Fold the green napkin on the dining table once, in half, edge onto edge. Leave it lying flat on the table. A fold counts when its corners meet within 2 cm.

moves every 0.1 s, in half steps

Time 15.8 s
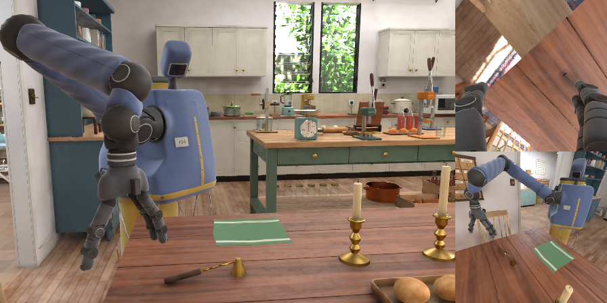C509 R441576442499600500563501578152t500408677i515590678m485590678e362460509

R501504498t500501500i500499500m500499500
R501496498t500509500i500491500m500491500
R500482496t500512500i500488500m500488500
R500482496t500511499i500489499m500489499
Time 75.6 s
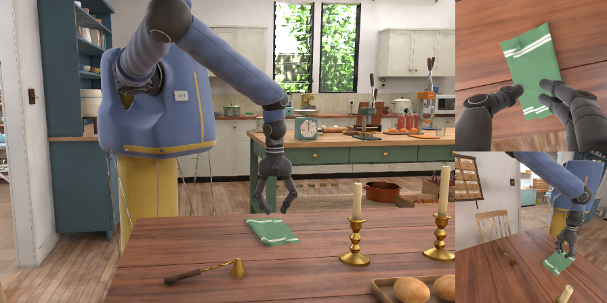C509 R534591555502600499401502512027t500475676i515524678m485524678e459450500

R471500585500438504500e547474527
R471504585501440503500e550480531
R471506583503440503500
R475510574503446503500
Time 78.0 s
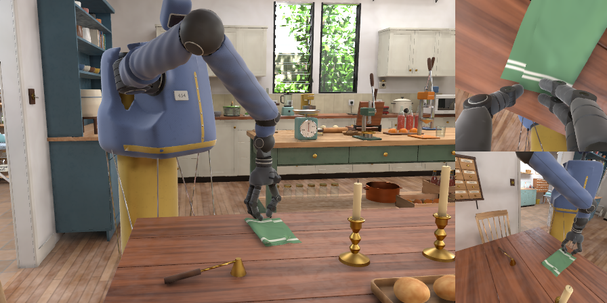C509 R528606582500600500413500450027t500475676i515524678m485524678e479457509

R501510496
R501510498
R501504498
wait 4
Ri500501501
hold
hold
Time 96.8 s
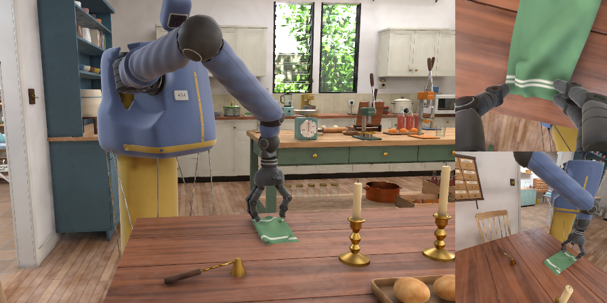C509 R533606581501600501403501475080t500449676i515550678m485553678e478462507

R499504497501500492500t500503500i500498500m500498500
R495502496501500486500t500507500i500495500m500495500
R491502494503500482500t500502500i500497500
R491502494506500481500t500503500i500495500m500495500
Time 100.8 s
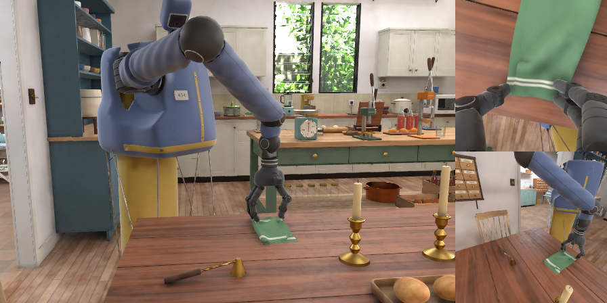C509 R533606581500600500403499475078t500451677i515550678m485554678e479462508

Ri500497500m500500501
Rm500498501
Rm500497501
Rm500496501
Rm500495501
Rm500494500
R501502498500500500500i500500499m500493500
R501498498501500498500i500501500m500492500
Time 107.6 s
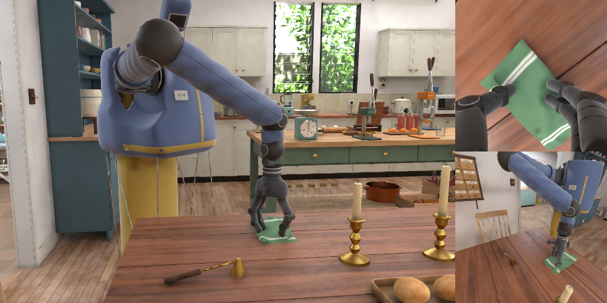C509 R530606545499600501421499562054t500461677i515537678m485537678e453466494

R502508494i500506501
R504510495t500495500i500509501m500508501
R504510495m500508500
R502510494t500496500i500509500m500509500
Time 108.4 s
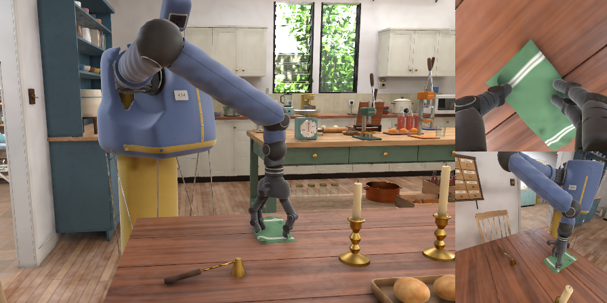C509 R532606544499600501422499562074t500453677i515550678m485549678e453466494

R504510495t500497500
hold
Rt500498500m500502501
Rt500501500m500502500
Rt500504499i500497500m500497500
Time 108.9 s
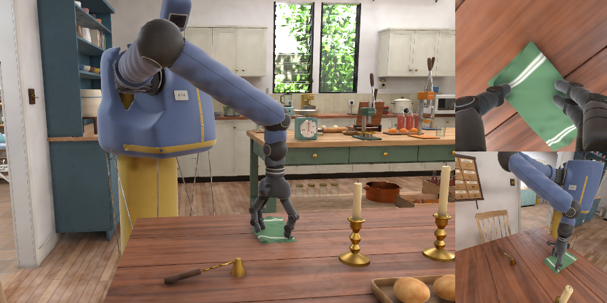C509 R532606543499600501422499562079t500451676i515553678m485552678e454466495

Rt500508499i500493500m500494500
Rt500510499i500491500m500492500
Rt500507500
Rm500494500
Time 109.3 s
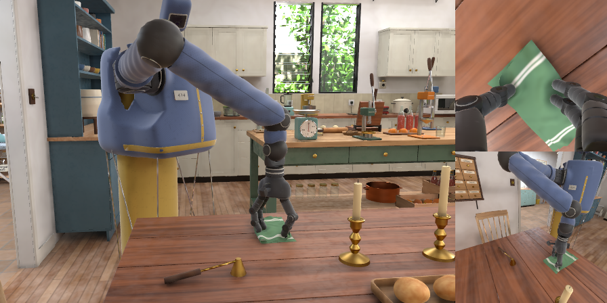C509 R532607543499600501422499562064t500461676i515547677m485547677e454467495

Ri500496500m500495500
hold
R501508496m500498500
hold
Rt500500501
Rt500499501i500499501m500499501
R501508496499500497500
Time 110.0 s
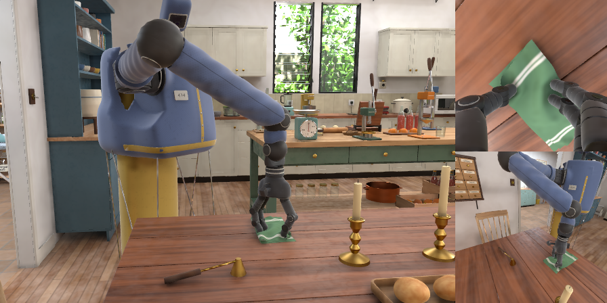C509 R532606543499600501422499562060t500462676i515544677m485544677e454467494

Rt500496501i500501501m500501501
R504510495t500495500i500499500m500499500
R505510493t500486500i500508500m500508500
R505510493t500494500i500500501m500501500
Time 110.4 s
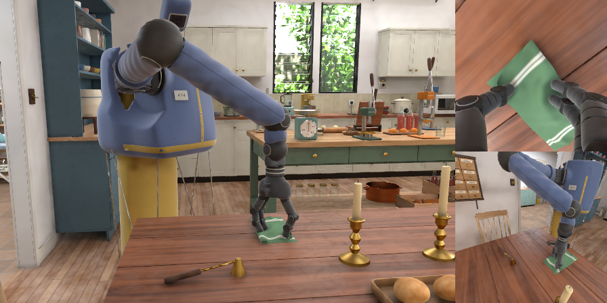C509 R533606543500600501422499562068t500455677i515546678m485546678e454467494

R505510493t500488499i500508500m500509500
R505510493t500496500i500505501m500505501
R505510493t500490500i500513500m500513500
R504508495t500498500i500508500m500508500
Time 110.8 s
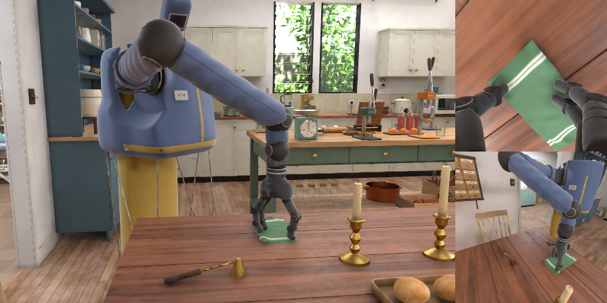C509 R534606542500600501422499562084t500445677i515552678m485552678e454467495

R504510495t500493500i500514500m500514500
R504508495t500497500i500510500m500509500
R504508495t500494500i500512500m500512500
R504508495t500496500i500508500
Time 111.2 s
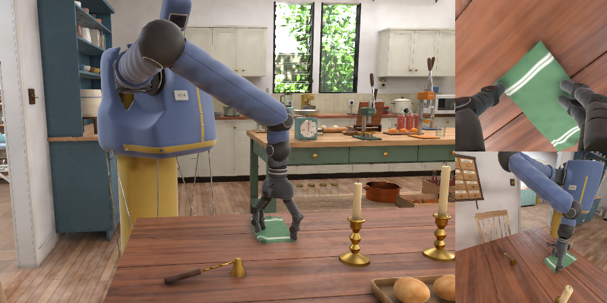C509 R535606541500600501422499562102t500440677i515565678m485564678e454467495

R504508495t500495500i500508499m500508499
R505508493t500495500i500506499m500506499
R505508493t500495500i500505500
R504508495t500495500i500504500m500505500
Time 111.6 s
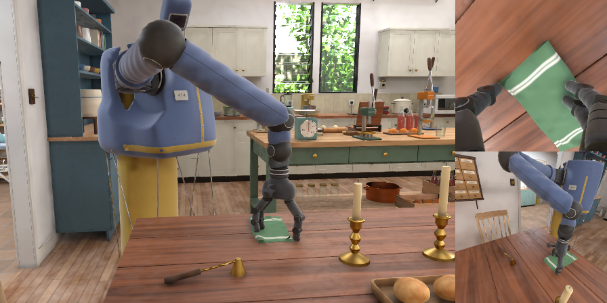C509 R536607541500600501422499562116t500434677i515573677m485572677e455467495

R504508495m500503501
R505508493i500500501m500501501
R504508495i500498501m500498501
Rt500499500i500496501m500496501
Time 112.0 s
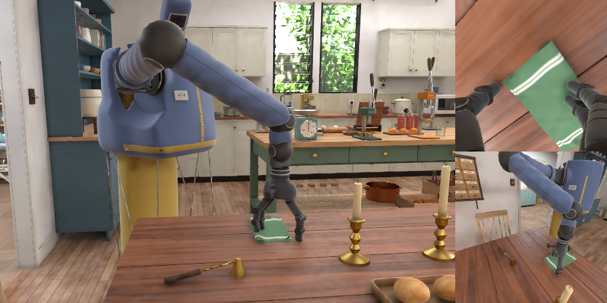C509 R536607540500600501422499562122t500430677i515575677m485575678e455467495

Ri500494501m500494501
Ri500493501m500493501
Ri500493501m500493501
Ri500492502m500492501
hold
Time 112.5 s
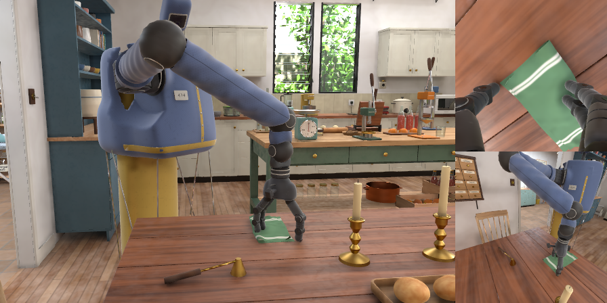C509 R536607540499600501422499562119t500430677i515572678m485571678e455467495

R501504498500500500500i500493501m500493500
R501502498i500492501m500494501
R501496496497500497500m500498500
R507476494m500502500
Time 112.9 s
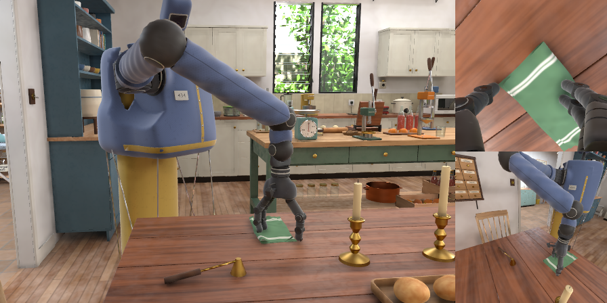C509 R536605540500600501422499562112t500430677i515565679m485565678e455467495

R511450489i500501500m500503500
R517444483i500504499m500503500
R523456479
R522478483500500500500
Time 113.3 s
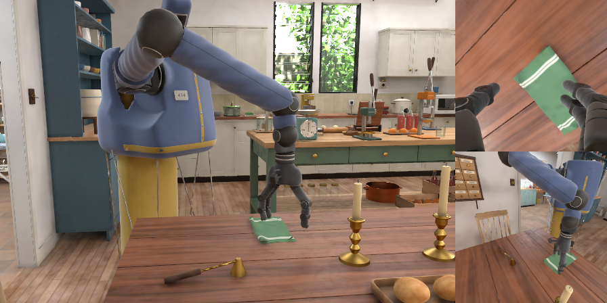C509 R541594537500600500422500562115t500430677i515568678m485568678e454460495

R511494489
hold
hold
Rt500502500i500499500
R497506501t500511500i500491500m500491500
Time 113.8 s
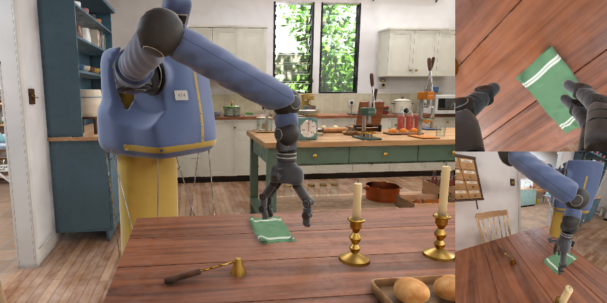C509 R541593536500600500422500562115t500430677i515568678m485568678e454460495

R492508503t500513500i500488500m500489500
R487508506i500488500m500489500e501488503
R484510509500498500500i500488500m500488500e501488503
R484510509t500503500i500488500m500488500e496498499
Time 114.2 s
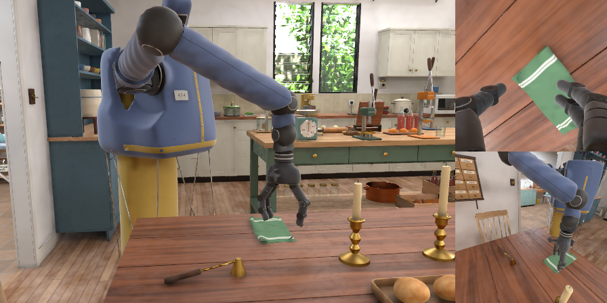C509 R539594538500600500421500562092t500442677i515556678m485557678e453459495

R481512510t500504500i500489500m500488500
R482516508t500507500i500495500m500495500
R484518507t500509500i500496500m500495500
R486520507t500501500m500498500
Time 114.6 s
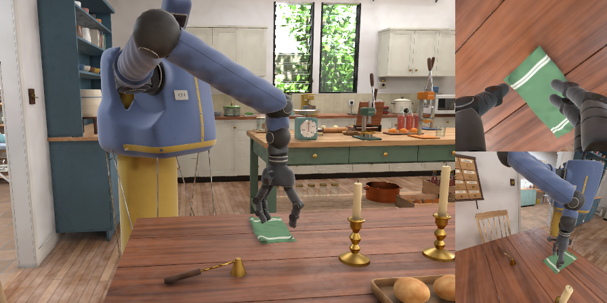C509 R535597540500600500421501561073t500449677i515545678m485545678e452461494

R489522506501500503500t500508499i500491499m500491499
R490524504t500501500i500499500m500499500
R493524502t500510499i500494499m500493499
R496524500t500502500i500503500m500503500
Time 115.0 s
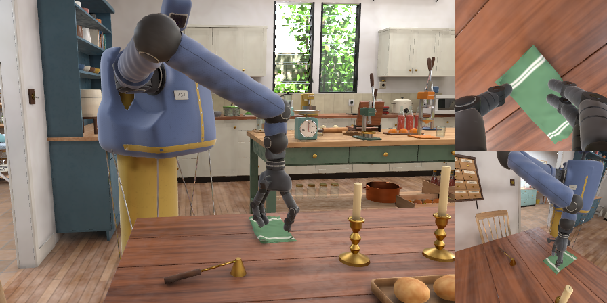C509 R532601542499600500421499561063t500454676i515540678m485540678e452464494

R498522499
R500516500i500504501
R501512498
hold
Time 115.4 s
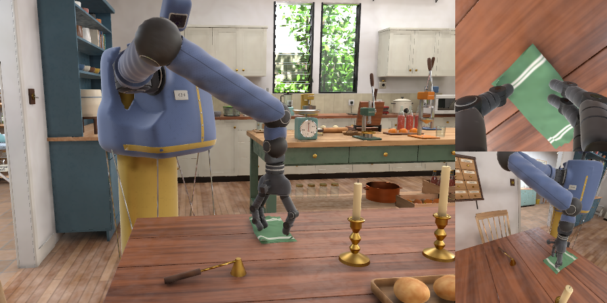C509 R532604542499600500421499561064t500456676i515543678m485543678e453466494

hold
hold
R499506497
R499508497
R501510498
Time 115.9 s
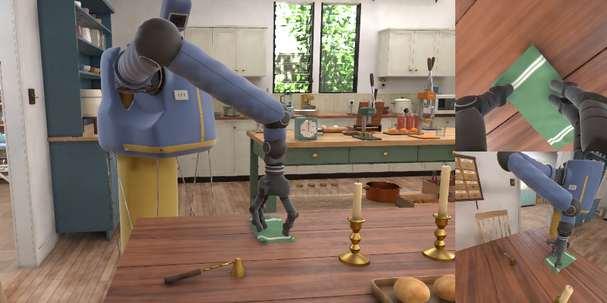C509 R532605542499600500421499561064t500456676i515543678m485543678e452466494

R501510498
R501510498
R501510498
R501510498
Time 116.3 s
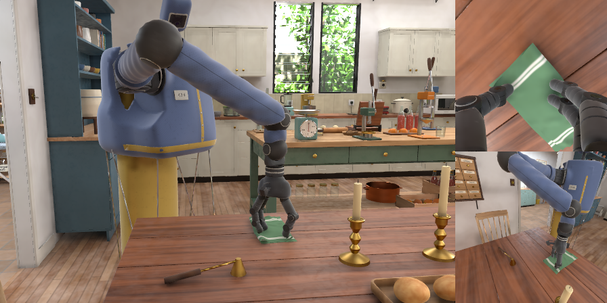C509 R532606542499600500421499561064t500456676i515543678m485543678e453467494

R499510497
R501504498
hold
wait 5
R500506496
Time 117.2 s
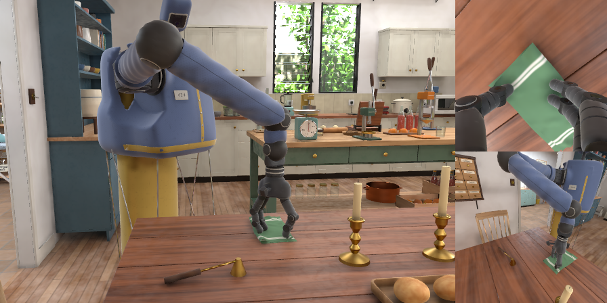C509 R532606542499600500421499561064t500456676i515543678m485543678e453467494

R500508496
hold
R501510498
hold
hold
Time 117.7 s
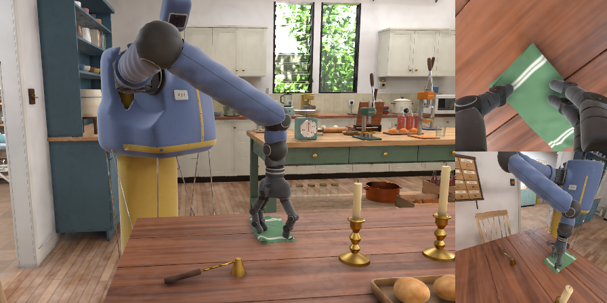C509 R532606542499600500421499561064t500456676i515543678m485543678e453467494

Rm500500501
R499510497502500501500
hold
hold
R501510498
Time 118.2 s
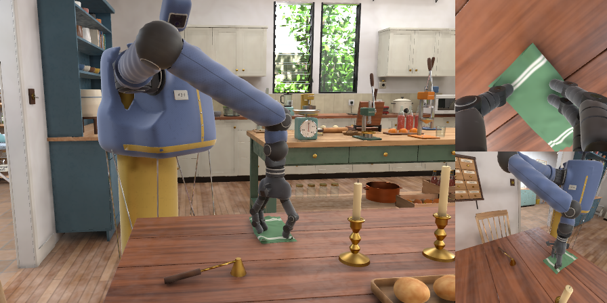C509 R532606542498600501421498561064t500456676i515543678m485543678e453468494

Rt500499501
hold
Ri500499500m500501500
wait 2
Rt500496500i500502500m500503500
R501510496
R502510494t500493500i500505500m500506500
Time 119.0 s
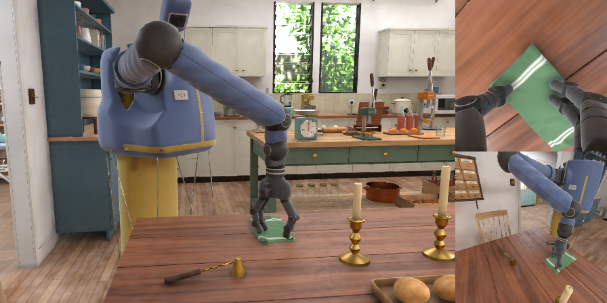C509 R532606542499600501421498561067t500454677i515544678m485544678e453468494

R504510495m500506500
R504510495t500492500i500507500m500508500
R504510495t500492500
R504510495t500490500i500508500m500508500
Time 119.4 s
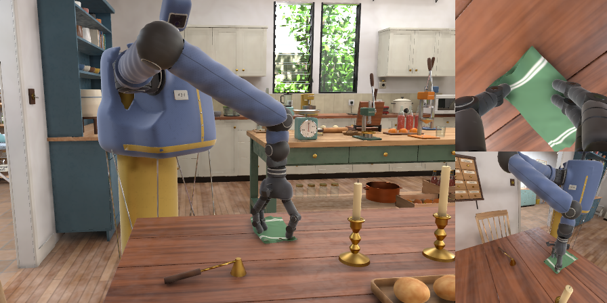C509 R533606541499600501421498561076t500450676i515548678m485549678e454468494

R502510494t500491500i500507500
R502510494t500490500i500509500m500508500
R502510494t500491500i500508500
R504510495t500490500i500509500m500508500
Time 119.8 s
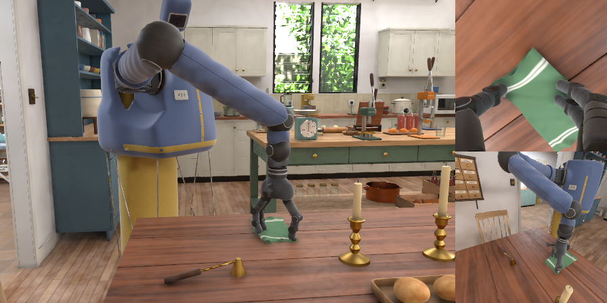C509 R534607541499600501421498561088t500444676i515555678m485555678e454468494

R504510495i500507500
R504510495t500491500i500508500m500508500
R504510495
R502510494m500506501
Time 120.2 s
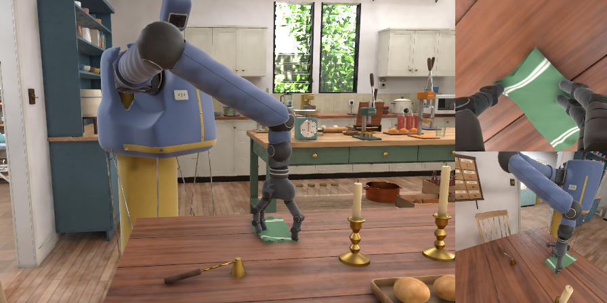C509 R535607540499600501421498561100t500438676i515562678m485560678e454468495

R501510496t500501500i500499500m500500501
Rt500509500i500492500m500493500
Rt500519500i500486501m500486500
Rt500525499i500481500m500480500
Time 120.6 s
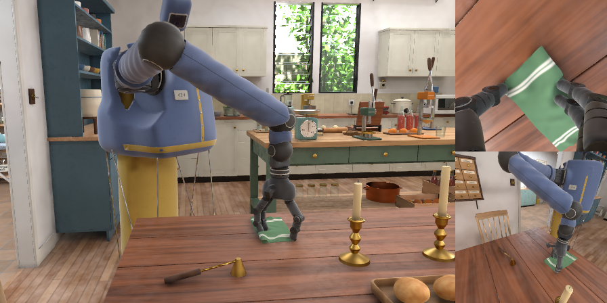C509 R535607540498600501421498561083t500448676i515555678m485553678e454468495

Rt500518499m500485500
Rt500512498i500486499m500487499
Rt500506499i500490499m500490499
Rt500504500i500492500m500491500
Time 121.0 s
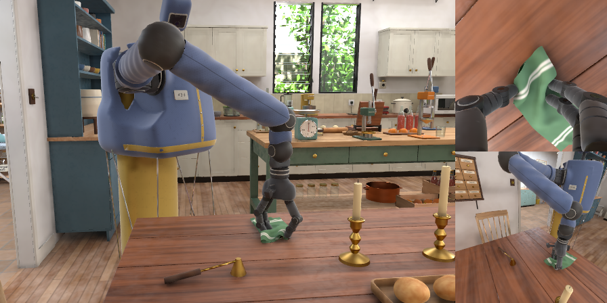C509 R535607540498600501421498561052t500464675i515539677m485538677e454468495

Rm500495500
Rm500496501
Rt500500501
Rt500497501i500501501m500501501
R501510496t500494502i500504501m500504501
Rt500489501i500508501m500509501
